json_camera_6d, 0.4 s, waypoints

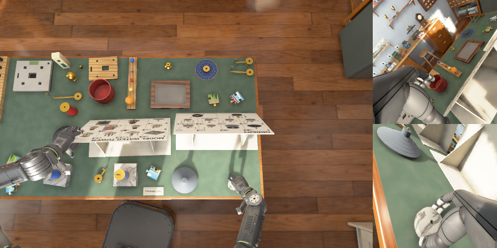R 237 299 1266, 0 20 98, -54 -82 17, 51, tips 13 7 105, 20 71 105, 6 71 105, -8 34 51, -18 34 45. L -414 73 963, 0 20 98, -26 95 -19, 81, tips 13 10 103, 18 -89 104, 3 -90 105, -11 -90 102, -24 -88 86. Base. Camera 2115, 0 -20 -98
{"right": {"position": [0.237, 0.299, 1.266], "rotation": [-0.842, 0.530, -0.105, -0.540, -0.825, 0.169], "gripper": 0.051, "thumb": [0.013, 0.007, 0.105], "index": [0.020, 0.071, 0.105], "middle": [0.006, 0.071, 0.105], "ring": [-0.008, 0.034, 0.051], "little": [-0.018, 0.034, 0.045]}, "left": {"position": [-0.414, 0.073, 0.963], "rotation": [0.967, 0.250, -0.053, -0.255, 0.948, -0.191], "gripper": 0.081, "thumb": [0.013, 0.010, 0.103], "index": [0.018, -0.089, 0.104], "middle": [0.003, -0.090, 0.105], "ring": [-0.011, -0.090, 0.102], "little": [-0.024, -0.088, 0.086]}, "base": [0.000, 0.000, 0.000]}

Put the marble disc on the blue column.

{"right": {"position": [0.229, 0.289, 1.225], "rotation": [-0.832, 0.545, -0.108, -0.555, -0.815, 0.168], "gripper": 0.037, "thumb": [0.015, 0.030, 0.102], "index": [0.019, 0.059, 0.104], "middle": [0.005, 0.059, 0.103], "ring": [-0.008, 0.034, 0.049], "little": [-0.018, 0.035, 0.043]}, "left": {"position": [-0.414, 0.073, 0.963], "rotation": [0.967, 0.250, -0.054, -0.255, 0.947, -0.193], "gripper": 0.081, "thumb": [0.013, 0.010, 0.103], "index": [0.018, -0.089, 0.104], "middle": [0.003, -0.090, 0.105], "ring": [-0.011, -0.090, 0.102], "little": [-0.024, -0.088, 0.086]}, "base": [0.000, 0.000, 0.000]}
